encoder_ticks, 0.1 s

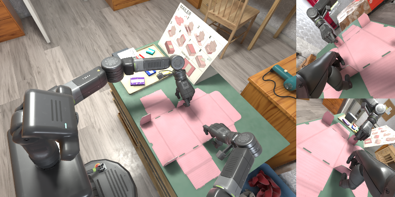R joints 95 24 -83 47 121 -74 -73, 650 -127 49, 0 6 -100, 1 100 6, 20, tips 17 22 106, 17 71 107, 6 44 74, -10 40 66, -22 39 60. L joints 94 21 -80 45 119 -75 -73, 653 106 53, 1 -7 -100, 1 100 -7, 20, tips 17 -22 106, 17 -71 108, 7 -43 75, -10 -40 66, -22 -39 59. Torso joints 155. Base. Camera 241 -258 876, 27 48 -84, 87 -49 0
3130,2325,1099,2581,3430,1207,1215,20,17,22,106,17,71,107,6,44,74,-10,40,66,-22,39,60,3123,2291,1134,2560,3400,1194,1216,20,17,-22,106,17,-71,108,7,-43,75,-10,-40,66,-22,-39,59,155,0,0,2048

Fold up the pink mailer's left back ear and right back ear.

3139,2335,1101,2599,3428,1202,1228,21,16,22,106,17,71,107,6,43,73,-10,40,66,-21,39,60,3127,2298,1136,2569,3399,1188,1224,21,17,-22,106,17,-71,108,7,-43,76,-10,-41,66,-21,-39,59,155,0,0,2048
